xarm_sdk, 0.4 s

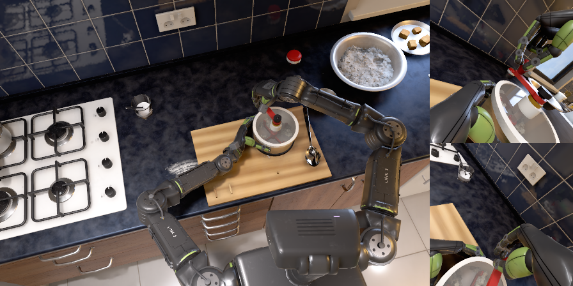R 605 -101 173, 0 0 -100, 91 41 -1, 4, tips 15 37 125, 23 56 126, 6 57 125, -10 40 66, -22 39 59. L 551 -103 67, 0 -97 -26, -100 0 0, 96, tips 15 28 114, 21 -117 118, 4 -115 120, -12 -113 118, -28 -105 102. Base. Camera -39 186 1263, 44 -7 -89, -25 -97 -4
right.set_servo_cartesian([605.3, -101.4, 173.3, -179.7, 0.0, 114.4])
right.set_gripper_position(40)
right.move_thumb(15.0, 37.0, 124.7)
right.move_index(23.2, 56.4, 125.7)
right.move_middle(6.4, 56.5, 125.2)
right.move_ring(-9.8, 40.2, 65.7)
right.move_little(-21.7, 39.1, 59.2)
left.set_servo_cartesian([551.4, -103.0, 66.7, -179.7, -74.9, -90.5])
left.set_gripper_position(850)
left.move_thumb(15.2, 28.3, 113.7)
left.move_index(20.9, -116.8, 118.0)
left.move_middle(4.1, -115.3, 120.3)
left.move_ring(-12.3, -112.5, 118.0)
left.move_little(-27.8, -104.7, 101.9)
base.move(0.0, 0.0, 0.0)

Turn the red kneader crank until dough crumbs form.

right.set_servo_cartesian([621.1, -183.2, 172.7, -180.2, 0.1, 114.3])
right.set_gripper_position(36)
right.move_thumb(15.4, 36.6, 124.5)
right.move_index(23.2, 55.6, 125.8)
right.move_middle(6.1, 56.7, 125.5)
right.move_ring(-9.8, 40.2, 65.8)
right.move_little(-21.5, 39.1, 59.2)
left.set_servo_cartesian([549.7, -104.6, 66.7, -179.8, -74.8, -90.7])
left.move_thumb(15.1, 26.4, 114.8)
left.move_index(20.9, -111.4, 120.2)
left.move_middle(4.1, -112.7, 121.1)
left.move_ring(-12.2, -112.3, 118.1)
left.move_little(-28.0, -108.3, 99.3)
base.move(0.0, 0.2, 0.0)
